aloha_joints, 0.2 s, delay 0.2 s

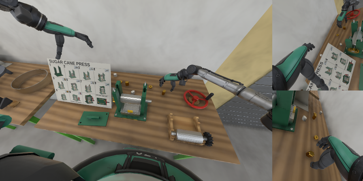R joints 68 38 -80 72 95 -48 -38, 564 -122 76, 0 -1 -100, 47 88 -1, 65, tips 15 6 125, 21 86 126, 4 86 126, -13 86 122, -27 84 110. L joints 77 84 -58 101 104 -72 -19, 462 374 350, 0 0 -100, -81 59 0, 96, tips 15 32 111, 21 -125 111, 4 -126 112, -13 -126 109, -29 -120 89. Torso joints 340. Base. Head 10 48. Camera 95 14 572, 63 12 -77, 17 -98 -1
[1.351, 1.471, -1.004, 1.763, 1.819, -1.263, -0.335, 1.00, 0.015, 0.032, 0.111, 0.021, -0.125, 0.111, 0.004, -0.126, 0.112, -0.013, -0.126, 0.109, -0.029, -0.120, 0.089, 1.180, 0.663, -1.401, 1.264, 1.660, -0.831, -0.666, 0.68, 0.015, 0.006, 0.125, 0.021, 0.086, 0.126, 0.004, 0.086, 0.126, -0.013, 0.086, 0.122, -0.027, 0.084, 0.110, 0.340, 0.000, 0.000, 0.000, 0.174, 0.839]

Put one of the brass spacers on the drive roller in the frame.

[1.351, 1.471, -1.004, 1.763, 1.819, -1.263, -0.335, 1.00, 0.015, 0.032, 0.111, 0.021, -0.125, 0.111, 0.004, -0.126, 0.112, -0.012, -0.125, 0.110, -0.030, -0.121, 0.087, 1.137, 0.643, -1.408, 1.233, 1.633, -0.778, -0.651, 0.48, 0.015, 0.016, 0.125, 0.021, 0.075, 0.126, 0.004, 0.075, 0.126, -0.013, 0.077, 0.122, -0.028, 0.078, 0.109, 0.340, 0.000, 0.000, 0.000, 0.174, 0.839]
